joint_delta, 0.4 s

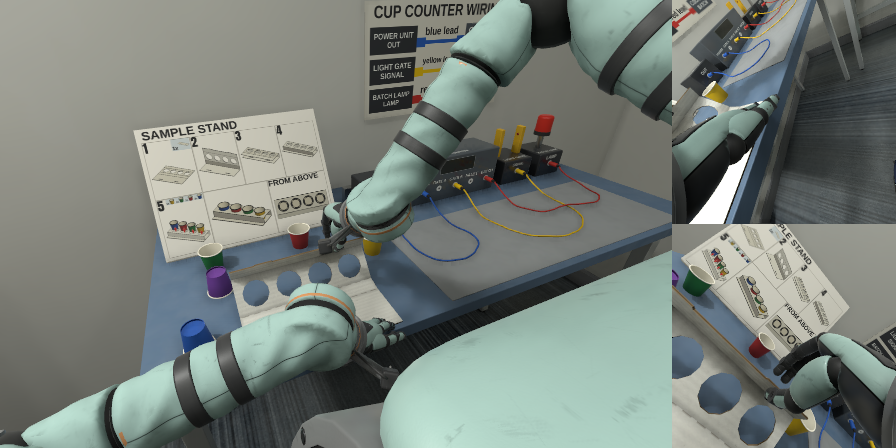R joints 130 22 -127 107 -154 69 -61, 539 6 99, 31 1 -95, 95 1 31, 16, tips 13 25 104, 18 54 105, 3 54 105. L joints 47 45 -62 135 59 -85 72, 330 32 -4, -11 -5 -99, -69 72 4, 25, tips 46 -87 62, 22 -120 81, 4 -129 85. Torso joints 212. Base. Camera 53 185 444, 80 -31 -51, -38 -93 -4

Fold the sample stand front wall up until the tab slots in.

R492496498492494499502484t501515496i499489497m500494498 L508496495488521491504484t500500500i500500500m498511511
